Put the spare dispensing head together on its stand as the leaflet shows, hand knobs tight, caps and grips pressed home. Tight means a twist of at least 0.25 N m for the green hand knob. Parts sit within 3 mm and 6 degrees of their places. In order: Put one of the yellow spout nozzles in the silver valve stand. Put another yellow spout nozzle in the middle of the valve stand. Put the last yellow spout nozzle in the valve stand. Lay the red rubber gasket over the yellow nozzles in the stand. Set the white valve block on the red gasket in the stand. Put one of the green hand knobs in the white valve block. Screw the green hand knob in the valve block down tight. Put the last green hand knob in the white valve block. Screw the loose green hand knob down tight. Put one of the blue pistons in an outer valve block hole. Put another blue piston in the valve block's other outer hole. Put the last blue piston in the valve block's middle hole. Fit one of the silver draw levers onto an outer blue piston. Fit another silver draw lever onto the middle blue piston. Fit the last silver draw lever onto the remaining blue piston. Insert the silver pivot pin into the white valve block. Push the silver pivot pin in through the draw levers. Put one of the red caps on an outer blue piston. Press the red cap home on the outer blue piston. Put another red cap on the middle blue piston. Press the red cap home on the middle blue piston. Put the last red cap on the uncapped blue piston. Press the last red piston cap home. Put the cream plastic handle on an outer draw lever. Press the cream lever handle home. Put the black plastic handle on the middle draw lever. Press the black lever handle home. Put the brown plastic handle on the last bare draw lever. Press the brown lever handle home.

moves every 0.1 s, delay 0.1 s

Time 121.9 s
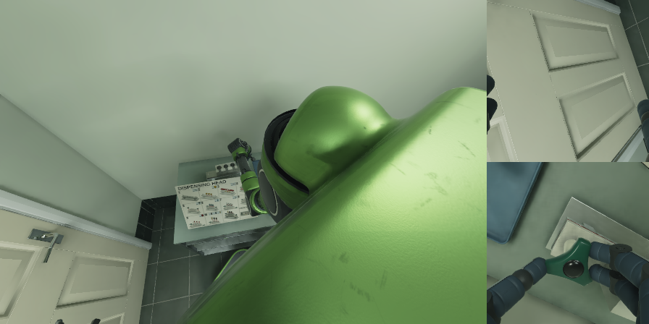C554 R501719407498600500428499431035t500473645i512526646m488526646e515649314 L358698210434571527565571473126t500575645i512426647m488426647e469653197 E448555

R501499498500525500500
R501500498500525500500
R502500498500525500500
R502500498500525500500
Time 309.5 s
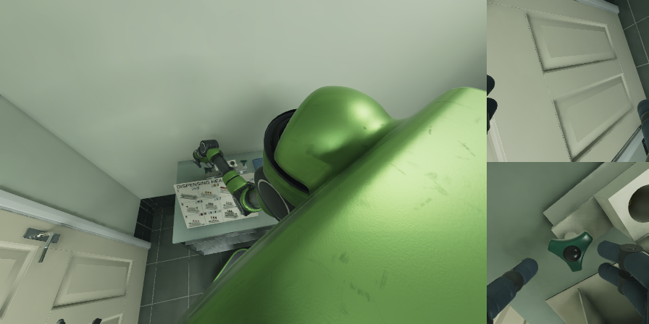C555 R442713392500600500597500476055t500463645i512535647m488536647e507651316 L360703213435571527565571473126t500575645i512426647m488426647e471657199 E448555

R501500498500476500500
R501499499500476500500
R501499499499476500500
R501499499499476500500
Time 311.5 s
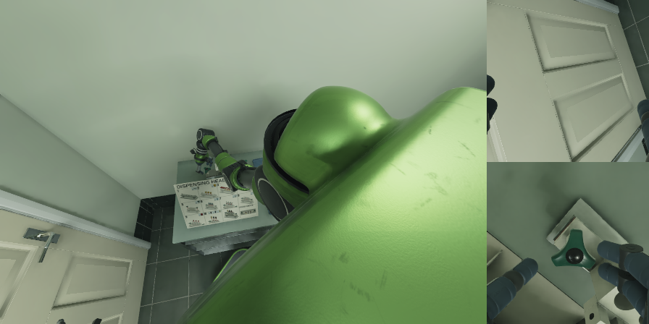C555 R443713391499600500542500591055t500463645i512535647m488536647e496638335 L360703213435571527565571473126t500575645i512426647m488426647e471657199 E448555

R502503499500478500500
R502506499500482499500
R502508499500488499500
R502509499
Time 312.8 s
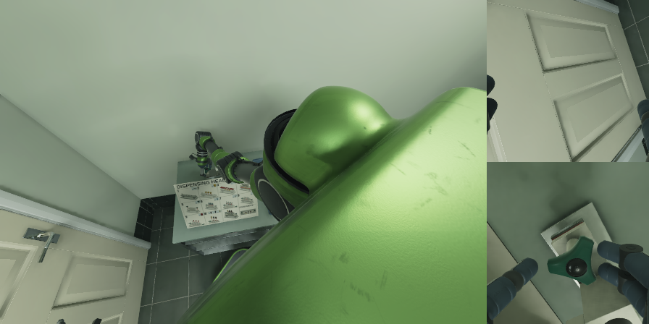C555 R444719391500600500520500598051t500465645i512533647m488533647e492632340 L360703213435571527565571473126t500575645i512426647m488426647e471657199 E448555

Rt500505500i500495500m500499500
Rt500505500i500495500m500501500
Rt500505500i500495500
Rt500505500i500500499
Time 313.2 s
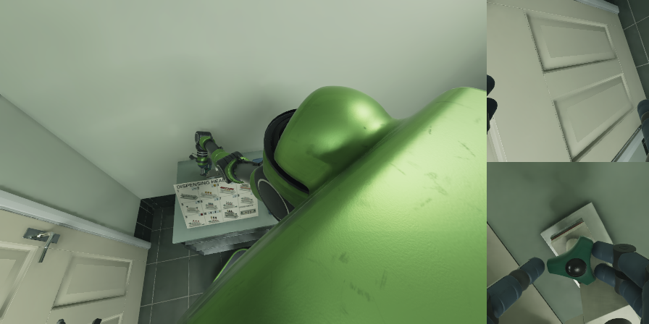C555 R444719391500600500520500598042t500471645i512529647m488532647e492632340 L360702213435571527565571473126t500575645i512426647m488426647e471657199 E448555

Rt500505500i500501500
Rt500501500i500498500m500499500
Rt500505498i500492498m500495499
Rt500510496i500487497m500490498
Rt500514495i500485496m500487497
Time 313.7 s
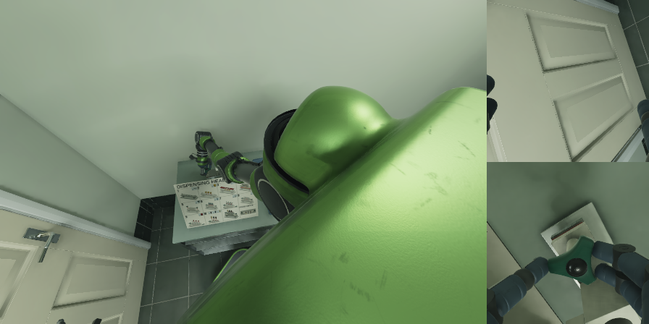C555 R444719391500600500520500598038t500475645i512529646m488531646e492632340 L360703213435571527565571473126t500575645i512426647m488426647e471657199 E448555

Rm500489498
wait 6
R500497499500502500500
R500497499500506500500
R500497499500513501500
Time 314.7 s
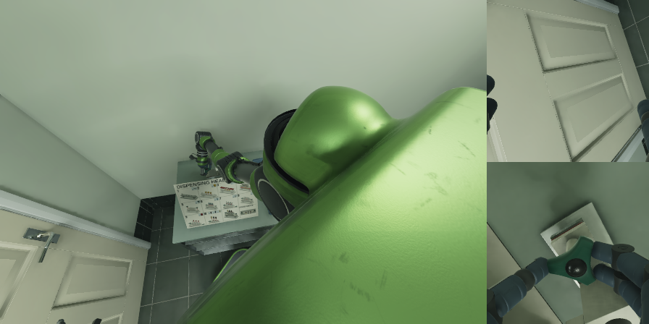C555 R444719390500600500521500598037t500475645i512528646m488531646e492633340 L360702213435571527565571473126t500575645i512426647m488426647e471657199 E448555

R499497499500519501500
R499497499500523501500
R499497499500524500500
R499497499500525500500
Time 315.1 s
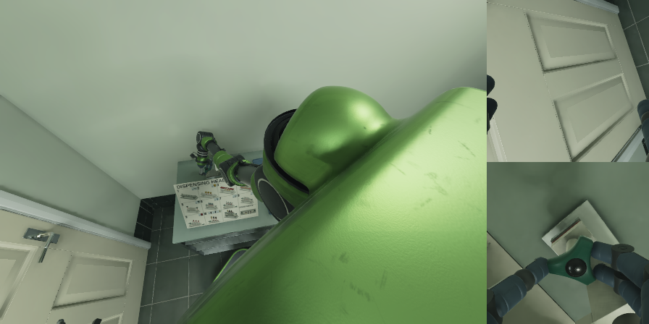C555 R443719390500600500540500592037t500475645i512528646m488531646e495636337 L360702212435571527565571473126t500575645i512426647m488426647e471656199 E448555

R500497500500525500500
R500497500500525500500
R501497500500525501500
R501497499500525501500
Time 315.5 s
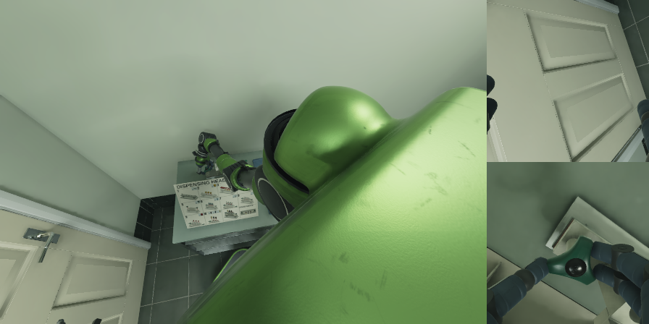C555 R443719391500600500564500577037t500475645i512528646m488530646e499640333 L360702212435571527565571473126t500575645i512426647m488426647e471656199 E448555

R501497499500526501500
R501497499501526500500
R501497499501526500500
R501497499500525500500
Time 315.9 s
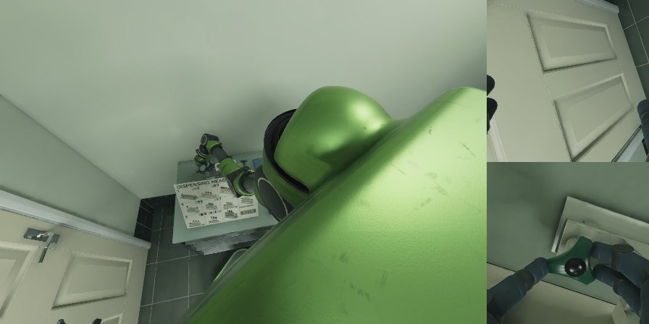C555 R443719391500600500583500555037t500475645i512527646m488530646e502644328 L360702212435571527565571473126t500575645i512426647m488426647e472656199 E448555

R502497499500525500500
R502497499500525500500
R502497499501525500500
R501497499501525500500
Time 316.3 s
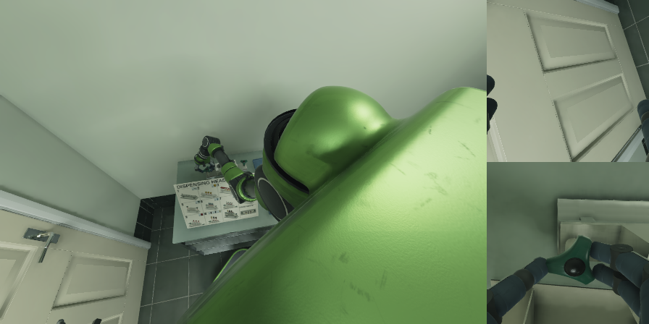C555 R439722388500600500596500529037t500474645i512527646m488530646e500650319 L355706210435571528565571472126t500575645i512426647m488426647e466660195 E448555

R501497498500525500500
R501497498500526500500
R501497498500526500500
R502497498500525500500
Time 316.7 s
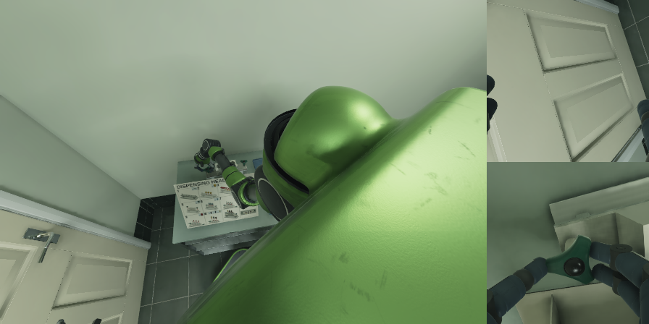C555 R439722388500600500600500501037t500474645i512526646m488530646e502652315 L355706210435571528565571472126t500575645i512426647m488426647e466660195 E448555

R502497498501525500500i500489497
R502497498501525500500
R502497499501525500500
R502497499500525500500
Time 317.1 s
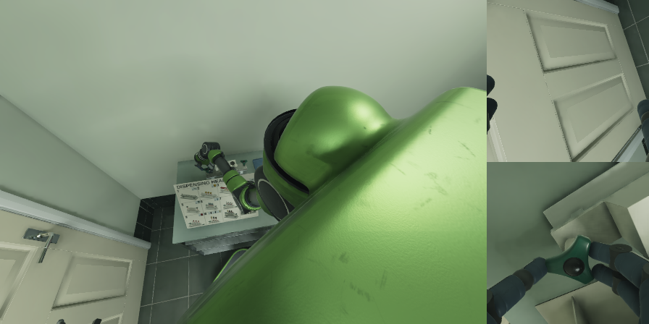C555 R439722389500600500596500473037t500474645i512526646m488529646e503654311 L355706210435571528565571472126t500575645i512426647m488426647e466659195 E448555

R502497499500525499500
R501497498500526499500
R501497498500525499500
R502497498501520500500
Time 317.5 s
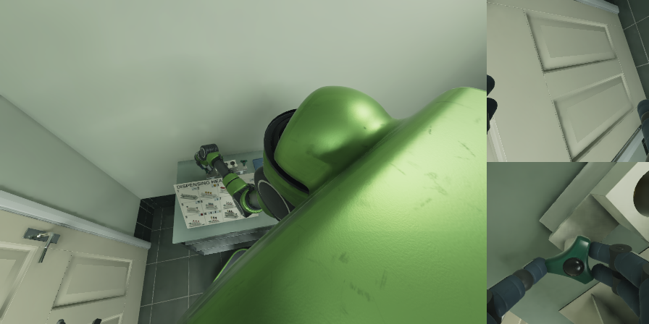C555 R439722389500600500584500446037t500473645i512526646m488529646e503654309 L355706210435571528565571472126t500575645i512426647m488426647e466660195 E448555

R502497498501514500500
R502497498500508500500
hold
hold
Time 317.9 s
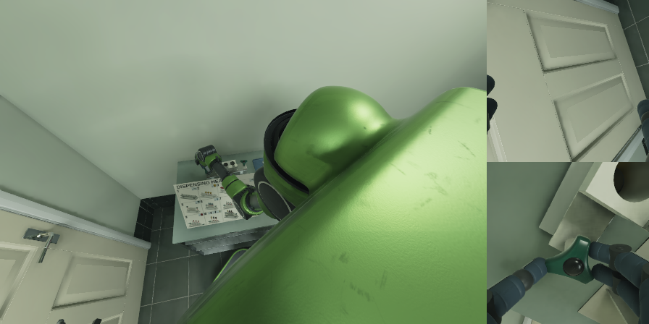C555 R439722389499600500575501434037t500473645i512526646m488529646e503655308 L355706210435571528565571472126t500575645i512426647m488426647e466659195 E448555

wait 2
Rt500508498i500495499m500496499
Rt500499500i500499500m500499500
Rt500498500i500502500m500502500
Rt500498500i500503500m500503500
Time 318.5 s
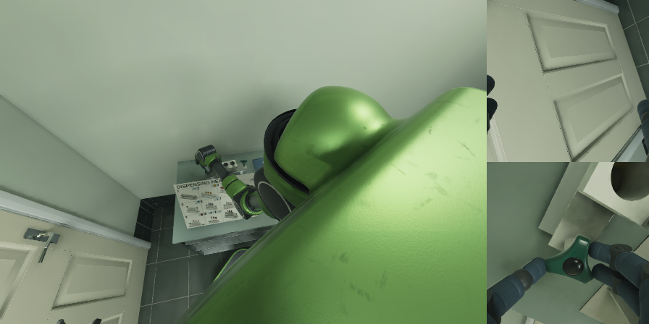C555 R443718392499600500575500434040t500471645i512527647m488530646e508652312 L360702212435571527565571473126t500575645i512426647m488426647e471656199 E448555

Rt500497500i500504500m500504500
Rt500494500i500508500m500506500
Rt500493500m500503500
Rt500495500m500502500
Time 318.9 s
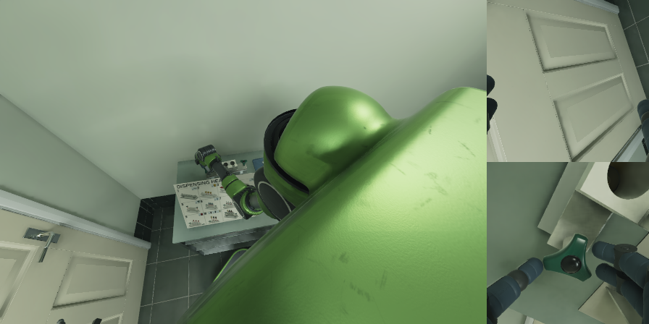C555 R442718393500600500575500434051t500466645i512533647m488535646e508652313 L360703213435571527565571473126t500575645i512426647m488426647e471657199 E448555

hold
hold
R501497499
R501493499
R501489499
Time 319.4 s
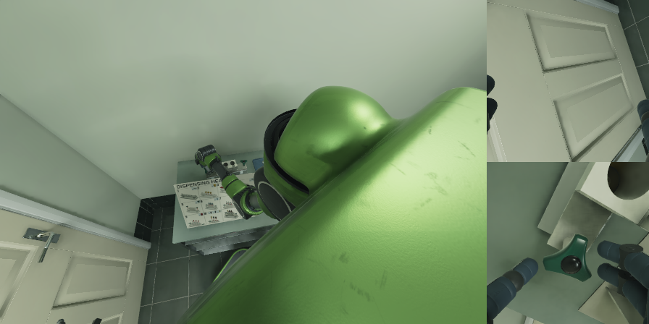C555 R443718393500600500575500434054t500463645i512535646m488535646e508652312 L360703213435571527565571473126t500575645i512426647m488426647e471657199 E448555

R500486499
R500487499500497500500
R500488499500491500500
R500491499500484500500
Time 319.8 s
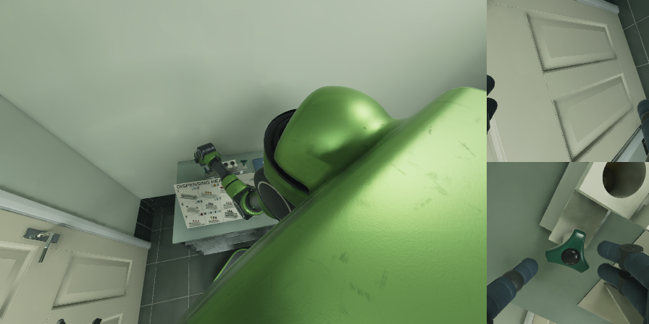C555 R442714393500600500577500436054t500463645i512535646m488535646e508652312 L360703213435571527565571473126t500575645i512426647m488426647e471657199 E448555

R500494498500479500500
R500497498500477500500
R500499499500476500500
R500499499500476500500
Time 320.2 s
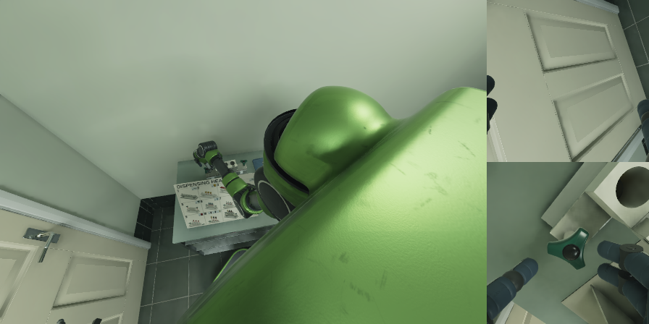C555 R442712392500600500590500457054t500463645i512535646m488535646e508651314 L360703213435571527565571473126t500575645i512426647m488426647e471657199 E448555

R500499499500476500500
R500499499500476501500
R501499498500476501500
R501500498500476500500
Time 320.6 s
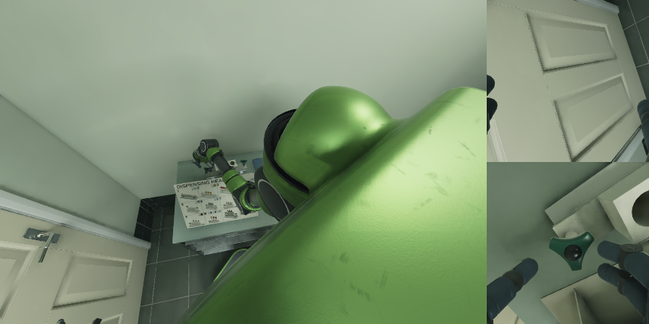C555 R442713392500600500599500483054t500463645i512535646m488535646e507650317 L360703213435571527565571473126t500575645i512426647m488426647e471657199 E448555

R501499498500476500500
R501499498500476500500
R501499498500476500500
R502499498499476500500
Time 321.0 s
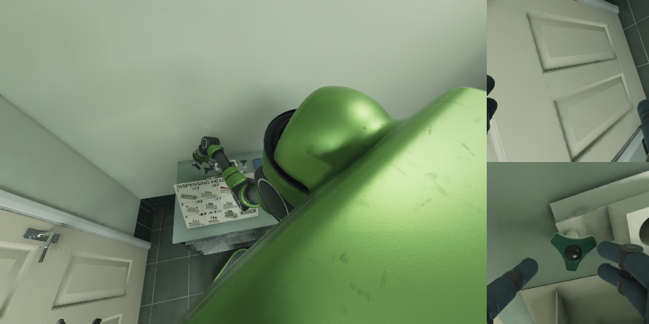C555 R442713392500600501599500510054t500463645i512535646m488535646e506649320 L360703213435571527565571473126t500575645i512426647m488426647e471657199 E448555

R501499498499476500500
R502499498499476500500
R501499498500476500500
R502499499500476500500
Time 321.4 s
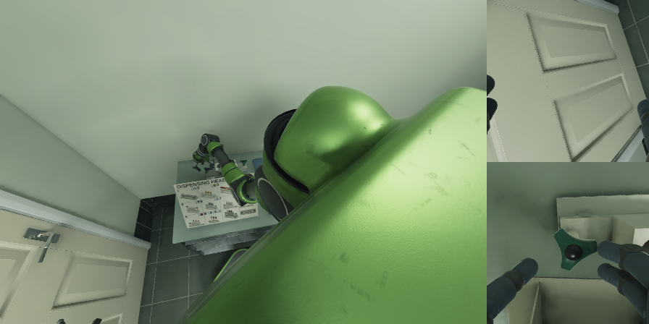C555 R442713391500600500593500537054t500463645i512535646m488535646e504646324 L360703213435571527565571473126t500575645i512426647m488426647e471657199 E448555

R501499499500476500500
R501498499500476500500
R501499498500476500500
R501499499500476500500
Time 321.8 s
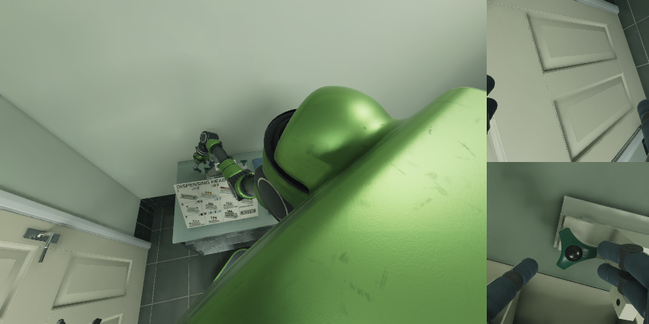C555 R443713391500600501579500561054t500463645i512535646m488535646e501644328 L360703213435571527565571473126t500575645i512426647m488426647e471657199 E448555

R502499499499476500500
R502499499499476500500
R502499498499476500500
R502499498500476500500
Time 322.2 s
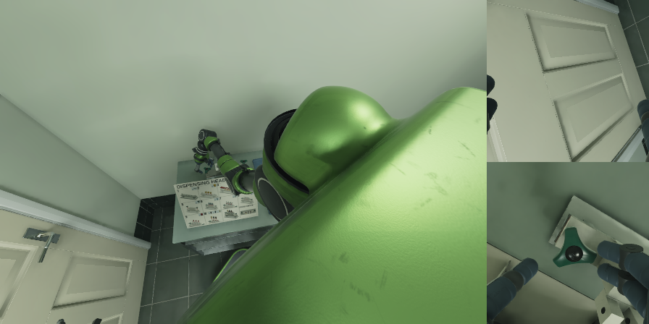C555 R443713391500600500560500580054t500463645i512535646m488535646e499640333 L360703213435571527565571473126t500575645i512426647m488426647e471657199 E448555

R502499497500476500500
R501499498500476500500
R501501498500476500500
R501503498500478500500
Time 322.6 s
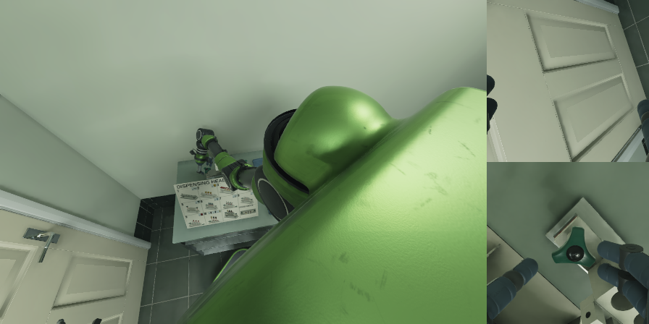C555 R443713390500600500536500593054t500463645i512535646m488535646e495637336 L360702213435571527565571473126t500575645i512426647m488426647e471657199 E448555

R502506498500482500500
R502508498500488500500
R501509499
R501509499
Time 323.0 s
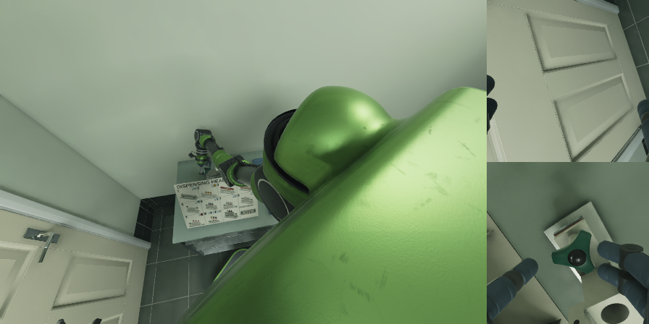C555 R444715390500600500520500598054t500463645i512535646m488535646e493634338 L360703213435571527565571473126t500575645i512426647m488426647e471657199 E448555

R500508499
R501507498
hold
hold
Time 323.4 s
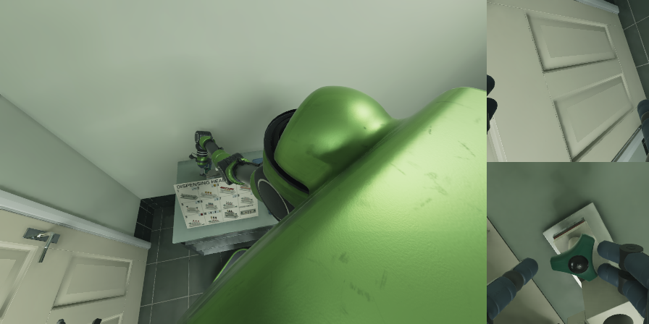C555 R444718390500600500520500598055t500463645i512535646m488535646e492633339 L360702213435571527565571473126t500575645i512426647m488426647e471657199 E448555

hold
Rt500505500i500495500m500495500
hold
Rt500505500i500495500m500501500
Rt500505500i500495500m500501500
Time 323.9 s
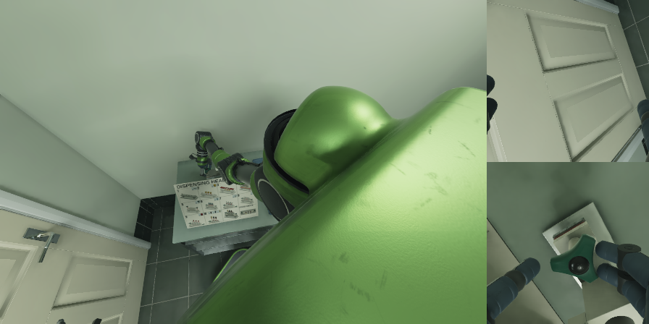C555 R444718390500600500520500598049t500467645i512532647m488534647e492633339 L360702213435571527565571473126t500575645i512426647m488426647e471657199 E448555

Rt500505500i500501500
Rt500505500i500501500
Rt500505500
Rt500505500
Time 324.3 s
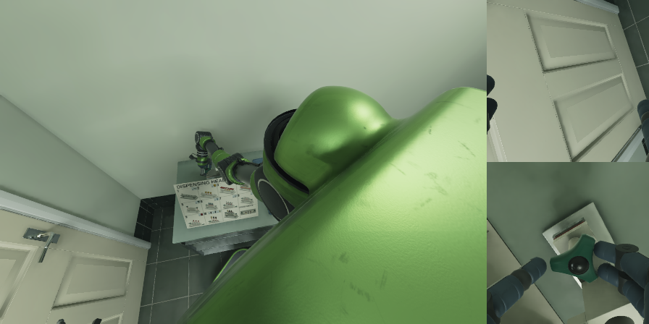C555 R444718390500600500520500598044t500473645i512532647m488535646e492633339 L360702213435571527565571473126t500575645i512426647m488426647e471657199 E448555

Rt500505500
Rt500505500
Rt500501500i500499500
Rt500505498i500494499m500495499
Rt500511496i500490498m500490499
Rt500514494i500487497m500487498
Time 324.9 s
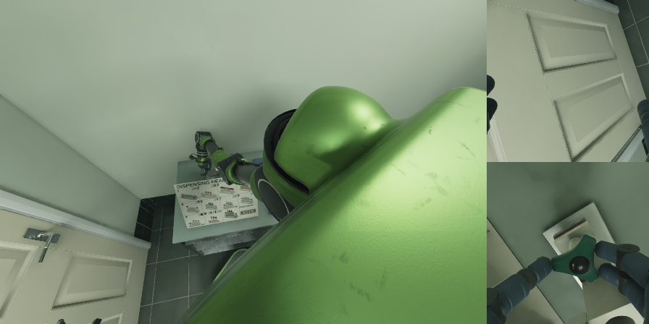C555 R444718390500600500520500598037t500478645i512531646m488534646e492633339 L360703213435571527565571473126t500575645i512426647m488426647e471657199 E448555

hold
Rt500514495i500488498m500488498
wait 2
R500499499500502500500
R500499500500506500500
R499499500500513500500
R499499500500519500500
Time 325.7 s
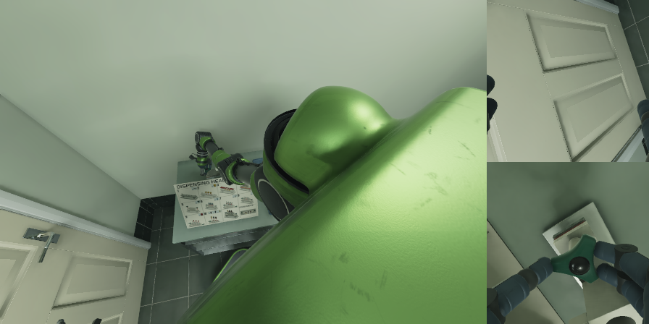C555 R444718390500600500523500597037t500478644i512531646m488534646e493634339 L360702213435571527565571473126t500575645i512426647m488426647e471656199 E448555

R499499500500523500500
R500499500500524500500
R500499501500525500500
R501499501500525500500
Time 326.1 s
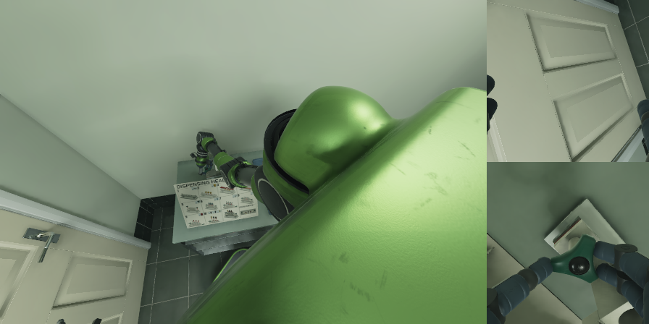C555 R443718390500600500546500589037t500478645i512530646m488534646e496638336 L360703213435571527565571473126t500575645i512426647m488426647e471657199 E448555

R501499500500526501500
R501499500500526501500
R501499500500526501500
R502500500500525500500
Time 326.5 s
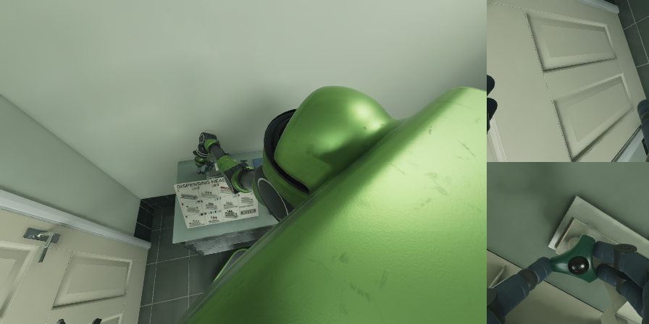C555 R443718391500600500570500572037t500478645i512530646m488533646e500642331 L360703213435571527565571473126t500575645i512426647m488426647e471657199 E448555

R502500500500525500500
R503500500500525500500
R503500500500526500500
R503500500500526500500
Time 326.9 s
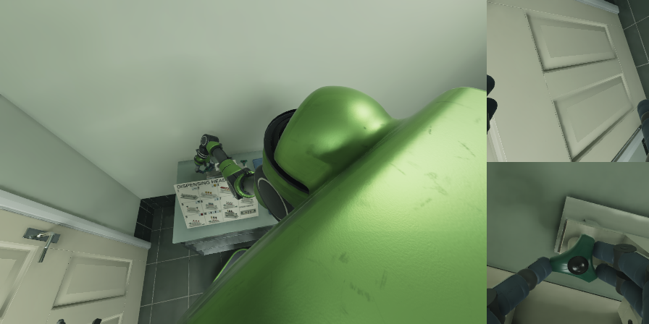C555 R442718391500600500587500550037t500477645i512530646m488533646e503645327 L360703213435571527565571473126t500575645i512426647m488426647e472656199 E448555

R503500500500526500500
R503500500500525500500
R503500500500525500500
R503500499500525500500
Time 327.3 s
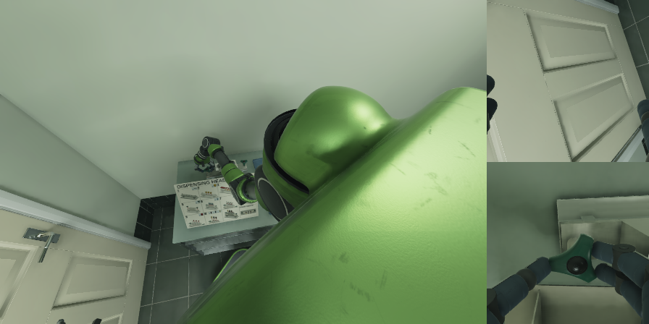C555 R442718391500600500597500523037t500477645i512529646m488532646e505647323 L360703213435571527565571473126t500575645i512426647m488426647e472656199 E448555

R504500499500526500500
R504500499500526499500
R504500499500525499500
R504499498500525499500
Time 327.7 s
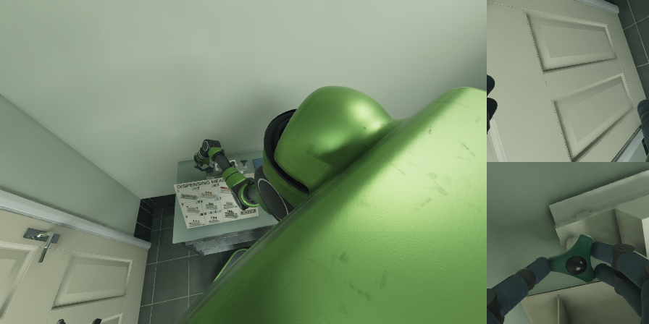C555 R442718392500600500600500494037t500476645i512528646m488531646e507649318 L360703213435571527565571473126t500575645i512426647m488426647e472656199 E448555

R504499498501525500500i500492498m500492498
R504499498500526500500
R504499498500526500500
R504499498500525499500
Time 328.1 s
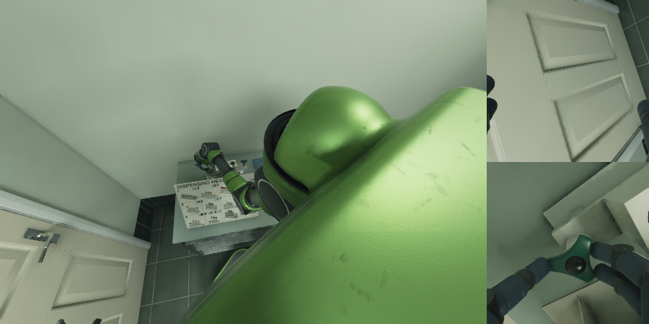C555 R439721389499600500594501466037t500475645i512528646m488531646e504654311 L355706210435571528565571472126t500575645i512426647m488426647e466660195 E448555

R504499498500525499500
R504499498500524499500
R503499497500520499500
R503499497500515499500
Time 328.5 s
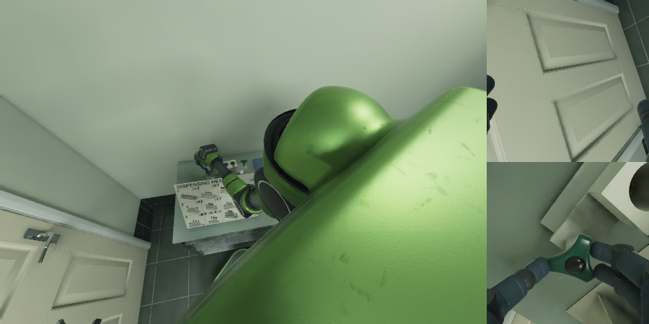C555 R439721389499600500581501441037t500475645i512528646m488531646e504655309 L355706210435571528565571472126t500575645i512426647m488426647e466659195 E448555

hold
hold
hold
hold
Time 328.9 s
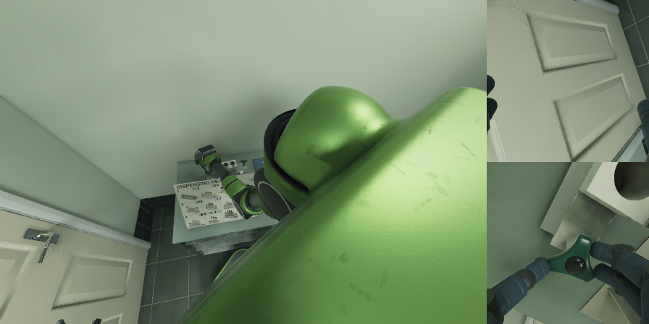C555 R439721389499600500575501434037t500475645i512528646m488531646e503655308 L355706210435571528565571472126t500575645i512426647m488426647e466660195 E448555

Rt500513496i500495499m500494499
Rt500504499i500498500m500498500
Rt500499500i500501500m500501500
Rt500498500i500502500m500502500
Rt500498500i500504500m500504500
Rt500498500i500505500m500505500
